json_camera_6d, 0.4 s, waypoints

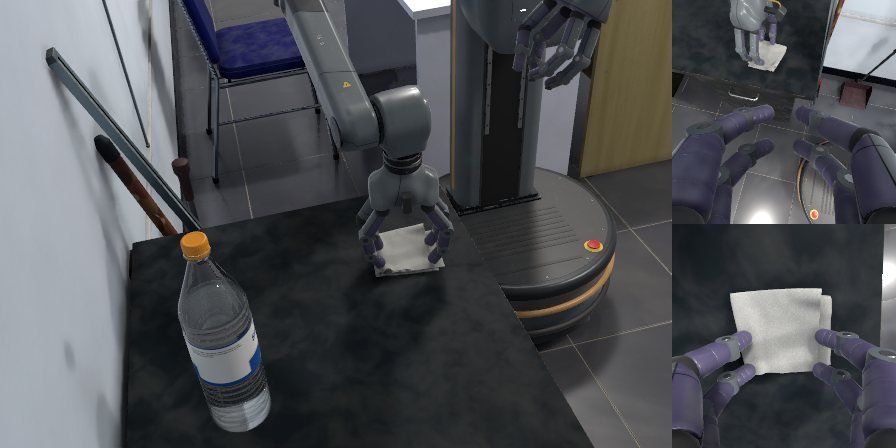R 119 42 1207, 9 76 64, 100 -9 -3, 70, tips 22 -45 176, 22 45 176, -22 45 176, -22 -45 176. L 346 -264 1216, -45 82 35, -40 -54 75, 23, tips 22 21 176, 22 -21 176, -22 -21 176, -22 21 176. Camera 817, -10 -78 -62
{"right": {"position": [0.119, 0.042, 1.207], "rotation": [-0.039, -0.643, 0.765, 0.995, -0.091, -0.027], "gripper": 0.070, "thumb": [0.022, -0.045, 0.176], "index": [0.022, 0.045, 0.176], "middle": [-0.022, 0.045, 0.176], "ring": [-0.022, -0.045, 0.176]}, "left": {"position": [0.346, -0.264, 1.216], "rotation": [-0.801, -0.197, -0.566, -0.396, -0.536, 0.746], "gripper": 0.023, "thumb": [0.022, 0.021, 0.176], "index": [0.022, -0.021, 0.176], "middle": [-0.022, -0.021, 0.176], "ring": [-0.022, 0.021, 0.176]}}

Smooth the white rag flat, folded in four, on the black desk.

{"right": {"position": [0.120, 0.045, 1.209], "rotation": [-0.038, -0.643, 0.765, 0.995, -0.091, -0.026], "gripper": 0.071, "thumb": [0.022, -0.045, 0.176], "index": [0.022, 0.045, 0.176], "middle": [-0.022, 0.045, 0.176], "ring": [-0.022, -0.045, 0.175]}, "left": {"position": [0.346, -0.264, 1.217], "rotation": [-0.800, -0.197, -0.566, -0.396, -0.536, 0.746], "gripper": 0.023, "thumb": [0.022, 0.021, 0.176], "index": [0.022, -0.021, 0.176], "middle": [-0.022, -0.021, 0.176], "ring": [-0.022, 0.021, 0.176]}}
